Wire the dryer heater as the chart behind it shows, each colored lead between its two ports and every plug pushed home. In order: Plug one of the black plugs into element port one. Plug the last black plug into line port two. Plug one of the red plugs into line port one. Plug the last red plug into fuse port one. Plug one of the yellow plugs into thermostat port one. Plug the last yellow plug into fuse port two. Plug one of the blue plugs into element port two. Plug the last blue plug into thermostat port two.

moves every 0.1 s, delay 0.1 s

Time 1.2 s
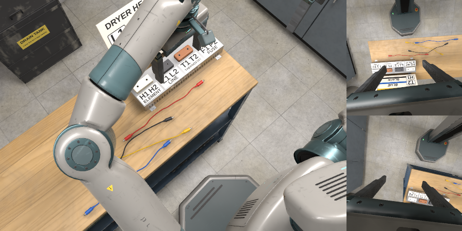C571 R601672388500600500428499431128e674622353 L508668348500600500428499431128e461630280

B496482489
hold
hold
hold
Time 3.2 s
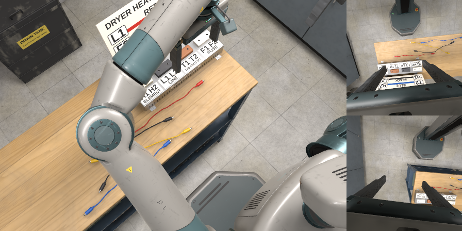C571 R610675389493600495419492442128e686629353 L512668350500600500427500432128e466630285

R512513500495510505500
R511514500495511505500e515525502
R510516499494511505500
R508518499493511505500
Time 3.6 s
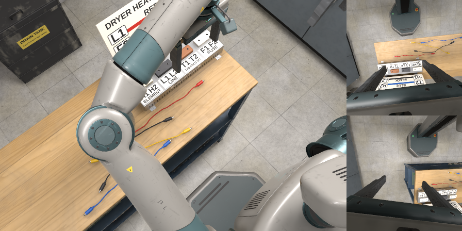C571 R613680390486599491413483453128e691638353 L512668350500600500427500432128e466630285

R506520498492511506500
R503521499492511506500
R500522498491511505500e508536509
R497523497491510505500e505538512
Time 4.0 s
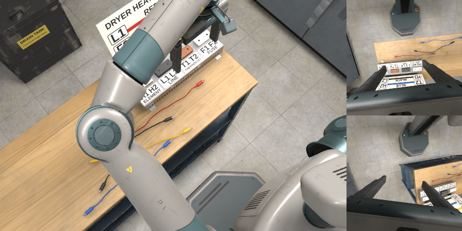C571 R615687390478596484410474465128e695649355 L512668350500600500427500432128e466630285

R493524497490509504500e502540515
R489524496490508504500e499540516
R485523496490508504500e494539519
R482522495490507503500e492539520
